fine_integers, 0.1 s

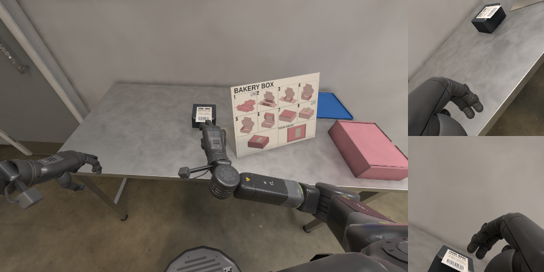R 484 -101 959, 76 6 -64, 64 -18 74, 26, tips 15 26 124, 23 67 125, 6 67 125, -10 40 66, -21 39 60. L 386 270 952, 7 -5 -100, -81 57 -9, 41, tips 15 -19 125, 24 -75 125, 6 -75 126, -10 -40 66, -21 -40 59. Base. Head -12 46. Camera 82 -15 1402, 66 -15 -74, -21 -98 1
48434,-10126,95889,18715,16144,9290,2617,1494,2621,12415,2344,6743,12549,629,6733,12528,-966,4020,6626,-2140,3932,5959,38610,27019,95213,-14285,27540,-1199,4111,1474,-1908,12469,2385,-7542,12538,588,-7497,12560,-987,-4033,6602,-2118,-3962,5913,0,0,0,-2097,8041

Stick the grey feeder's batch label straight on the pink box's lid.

53376,-11174,92851,18655,16236,9303,2679,1444,2607,12408,2349,6762,12553,627,6752,12535,-1050,4026,6642,-2121,3934,5970,38604,27014,95216,-14286,27548,-1194,4126,1485,-1888,12470,2381,-7550,12613,585,-7498,12557,-989,-4032,6599,-2166,-3955,5854,-1,3,0,-2103,8040
